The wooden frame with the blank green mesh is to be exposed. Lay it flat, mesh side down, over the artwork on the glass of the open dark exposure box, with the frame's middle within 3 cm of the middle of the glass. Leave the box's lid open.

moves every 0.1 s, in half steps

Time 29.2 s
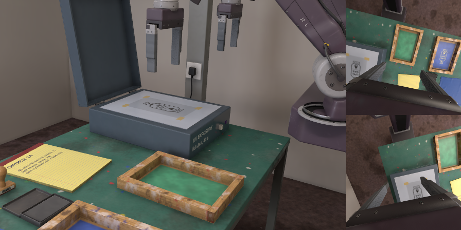C520 R552550572500600500450500414110e612483552 L497552488500600500450500414110e558488471

R502498500 L502498500
R502504489
R498514474500500502500
R493526450503500503500
R490540426503500505493
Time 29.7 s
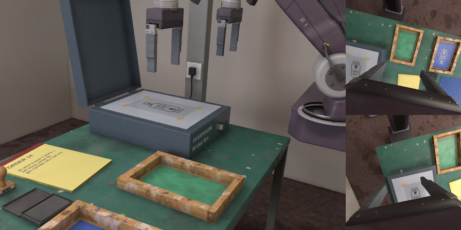C520 R550555564499600501450500414103e613482550 L497552488500600500450500414110e558488471

R487550411504500509500
R486552405504500511492
R487550402504500511500
R487548402504500511492
R486546405505500513500
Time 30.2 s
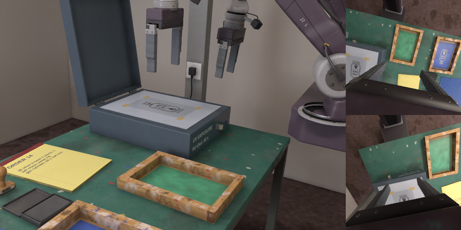C520 R546569539490599507450501414087e614481539 L497552488500600500450500414110e558488471

R486548405505500515492
R485550401505500515500
R485550399505500513493
R483556401505500513500
R482560406505498513496
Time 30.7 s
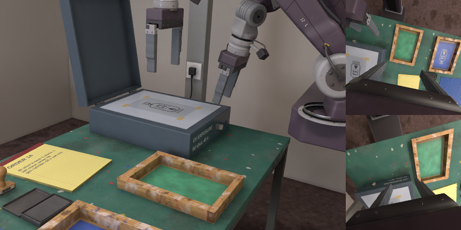C520 R541583514478597513449501414068e609486526 L497552488500600500450500414110e558488471

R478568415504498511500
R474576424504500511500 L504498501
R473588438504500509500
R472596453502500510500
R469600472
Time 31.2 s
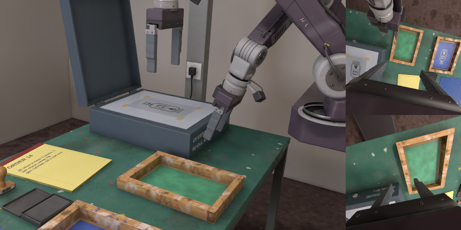C520 R534606497471594518449501414068e599501511 L497552488500600500450500414110e558488471

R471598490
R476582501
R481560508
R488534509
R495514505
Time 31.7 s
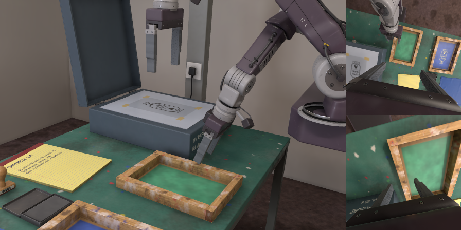C520 R529622497471594517449500414068e591516508 L497552488500600500450500414110e558488471

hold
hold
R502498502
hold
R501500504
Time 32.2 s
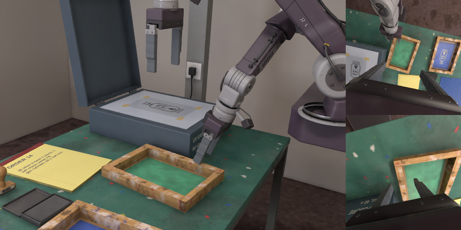C520 R528622497470594517449500414068e590516508 L497552488500600500450500414110e558488471

R490506512500502500500
R480516523500504500500
R473536526500506502500
R473550526
R481546518500502500500
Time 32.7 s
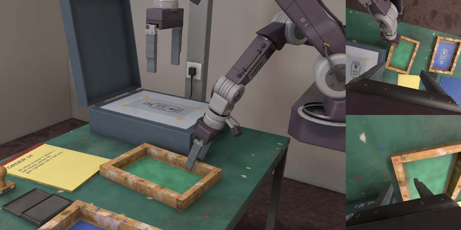C520 R522631503471594519446500416068e586524510 L497552488500600500450500414110e558488471

R490532510
R497514503
hold
hold
R502498502500500502460
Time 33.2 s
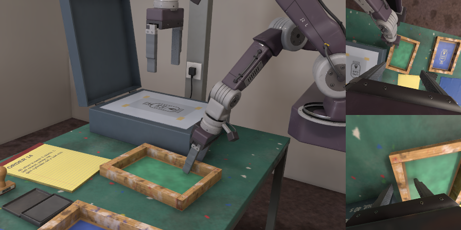C520 R521634503471594519446500416068e585528511 L497552488500600500450500414110e558488471

R502498502500500502460
R502498502500500500460
R502498500500500500460
R502498500500500500472
hold
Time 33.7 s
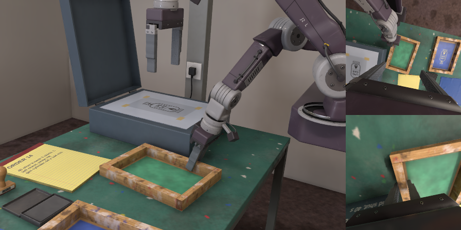C520 R521634503471594519446500416023e585528511 L497552488500600500450500414110e558488471

hold
hold
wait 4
R504496501
hold
R504496501
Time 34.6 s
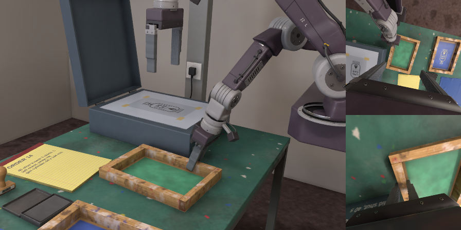C520 R521634503471594519446500416022e585528511 L497552488500600500450500414110e558488471

hold
hold
R504484499
R502468500
R498444502
R496422509
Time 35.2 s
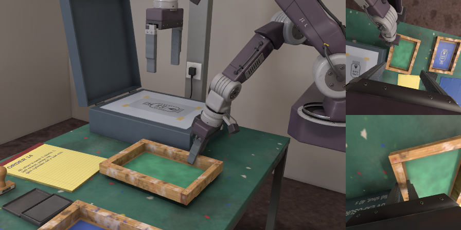C520 R521626504472594519447501415022e586524511 L497552488500600500450500414110e558488471

R486408513
R478404521
R471410525499502504500
R471422527
R476442523
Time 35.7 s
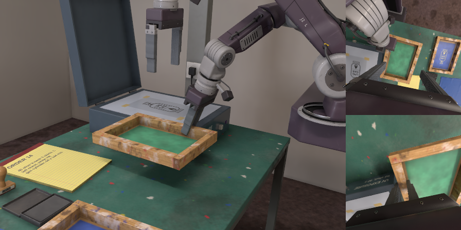C520 R515605509472594519446501416022e588513517 L497552488500600500450500414110e558488471

R483458518
R492476510
hold
hold
hold
hold
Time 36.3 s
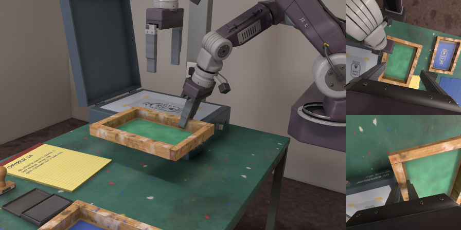C520 R514601511472594519446501416022e588512518 L497552488500600500450500414110e558488471

R500496500497500505500
hold
hold
R502496500
R502496500499500504500
hold
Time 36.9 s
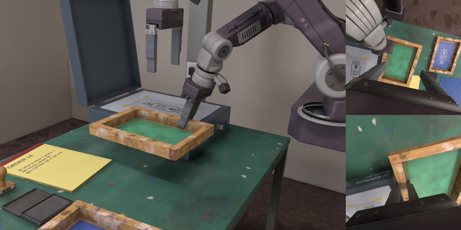C520 R514602511471594519446500416022e588511518 L497552488500600500450500414110e558488471

hold
R501494516
R502494538
R504494569
R508494594
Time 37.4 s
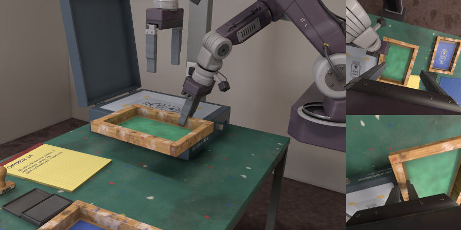C520 R514601519471594518447500415022e589508523 L497552488500600500450500414110e558488471

R509492609500500502500
R507490611500498502500
R505490609
R503490610
R505490609501500504500
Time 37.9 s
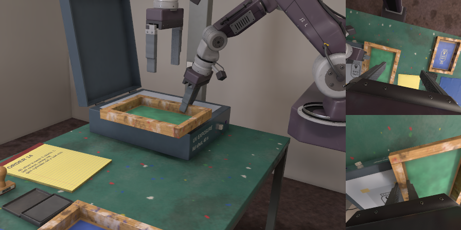C520 R515600548471594517448500414022e590503538 L497552488500600500450500414110e558488471

R507490611
R509492611501500504500
R509494611500500502500
R511494610
R511498610501500504500
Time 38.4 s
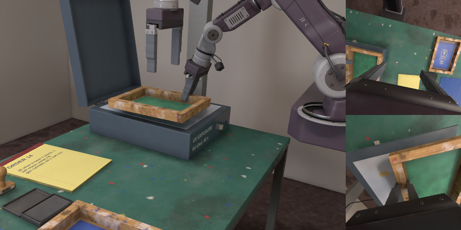C520 R517600577471594517450500413022e591503553 L497552488500600500450500414110e558488471

R509508609
R507518601
R505528573
R503532542
R501528516
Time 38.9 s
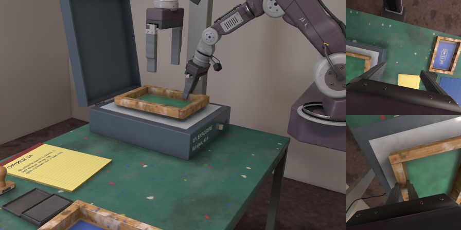C520 R518606599470594518450500414022e590510565 L497552488500600500450500414110e559488471

R502518502
R503508497498498502500
hold
hold
hold
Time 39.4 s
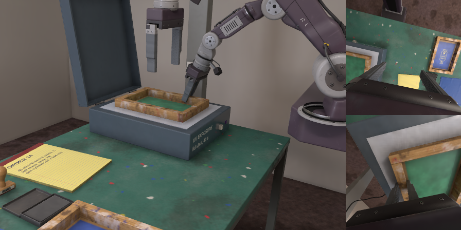C520 R518609600469593517450499413022e590512566 L497552488500600500450500414110e558488471

R502500498500500498533
hold
hold
R504500499
R506492499
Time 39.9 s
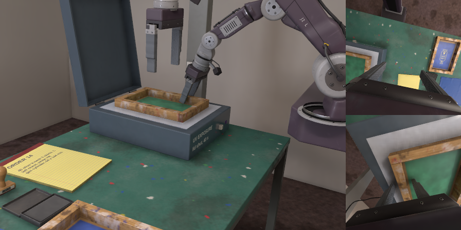C520 R518609599470594517450500413055e589512566 L497552488500600500450500414110e558488471

R508478498
R515458493
R525436484
R536422476500500498508
R544416468
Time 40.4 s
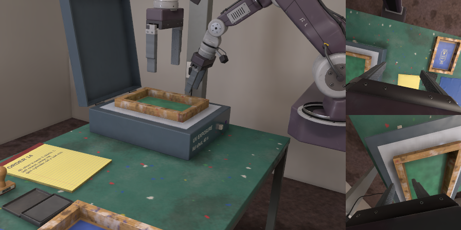C520 R524595596470594517450500413056e595502563 L497552488500600500450500414110e558488471

R549420461500500498519
R550432457
R545450460500500498503
R535466470
R521480483
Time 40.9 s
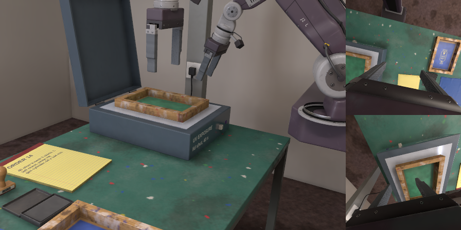C520 R534581586470594518450500413077e607487555 L497552488500600500450500414110e558488471

hold
R504498499
hold
hold
hold
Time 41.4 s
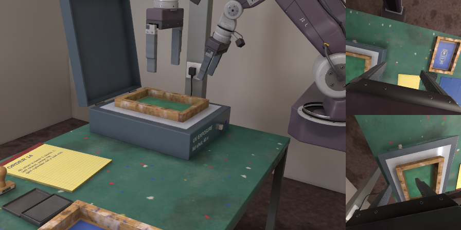C520 R535580586470594517450500413077e608487555 L497552488500600500450500414110e558488471

hold
hold
hold
hold
hold
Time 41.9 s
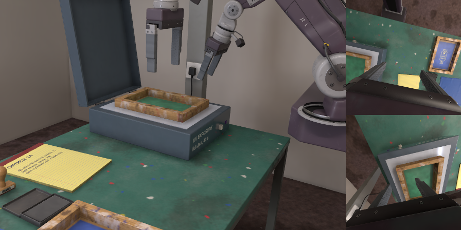C520 R535580586470594517450500413077e608487555 L497552488500600500450500414110e558488471

hold
hold
hold
hold
hold
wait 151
done
